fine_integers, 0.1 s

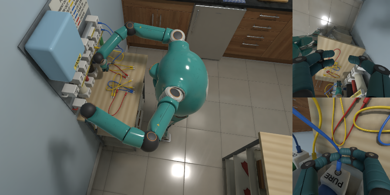R 541 -116 958, 5 -45 -89, -13 88 -45, 0, tips 0 -11 130, 12 4 131, -12 5 131. L 412 408 1131, 5 -17 -98, 97 25 0, 30, tips 0 25 129, 12 -23 130, -12 -23 131. Base. Camera 95 749 2109, 7 -48 -88, -99 -15 0
54146,-11555,95752,-2182,30257,-7289,0,0,-1058,13044,1152,412,13094,-1151,507,13115,41210,40761,113141,18314,23722,-1544,3037,0,2459,12908,1151,-2269,13027,-1152,-2307,13066,0,0,0

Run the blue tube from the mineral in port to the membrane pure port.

54857,-11588,95952,-2135,30211,-7264,0,0,-367,12599,1151,-126,12800,-1151,-88,12790,41335,40758,113077,18318,23731,-1562,3086,0,2494,12988,1151,-2251,13028,-1151,-2352,13103,17,1,2
